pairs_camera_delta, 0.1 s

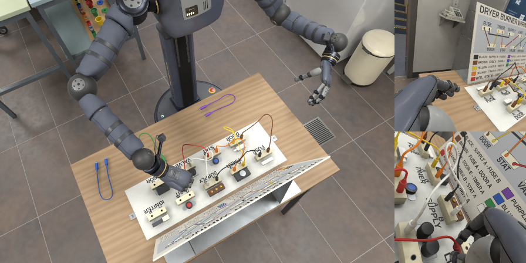R -44 195 1121, 15 50 85, 94 20 -27, 1, tips 15 36 124, 17 58 126, 7 45 63, -10 42 56, -22 42 51. L 422 -164 1183, -74 52 43, -27 -81 53, 96, tips 15 12 123, 21 -106 124, 4 -106 125, -13 -107 122, -28 -104 102. Camera 1131, -4 -46 -89

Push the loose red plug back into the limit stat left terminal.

R: position x=+0 y=+0 z=-8 rotation rx=+5.5 ry=+6.0 rz=+2.3 grip=-1 thumb thumb_x=+1 thumb_y=+9 thumb_z=-3 index index_x=+1 index_y=-9 index_z=-3 middle middle_x=+0 middle_y=+0 middle_z=+0 ring ring_x=+0 ring_y=+0 ring_z=+0 little little_x=+0 little_y=+0 little_z=+0 | L: position x=+0 y=+0 z=+0 rotation rx=-0.1 ry=+0.1 rz=+0.0
